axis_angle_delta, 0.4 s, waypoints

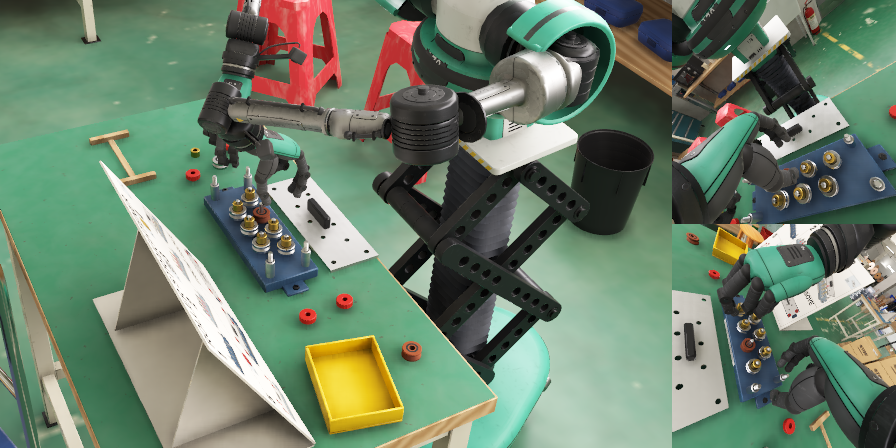R 457 -119 110, 0 0 -100, 70 71 0, 36, tips 15 22 125, 24 72 125, 6 73 125, -10 40 66, -22 39 59. L 436 24 109, 0 0 -100, 99 13 0, 41, tips 15 -18 124, 24 -75 126, 7 -75 125, -10 -40 66, -21 -39 60. Base. Camera 997 1161 1053, -40 -67 -62, -88 48 5

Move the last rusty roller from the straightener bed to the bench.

right position: -1.0 -6.3 -0.8; rotation: -0.01 0.00 1.00 17.9; gripper: 3.6; thumb: 0.0 0.0 0.0; index: 0.0 0.1 0.0; middle: 0.0 0.0 0.0; ring: 0.0 0.0 -0.1; little: 0.0 0.0 0.0
left position: 1.4 -4.8 -3.0; rotation: 0.01 -0.03 -1.00 7.2; gripper: 4.1; thumb: 0.0 0.0 0.0; index: 0.0 0.0 0.0; middle: 0.0 0.0 0.0; ring: 0.0 0.0 0.0; little: 0.0 0.0 0.0
base: 0.0 0.0 0.0
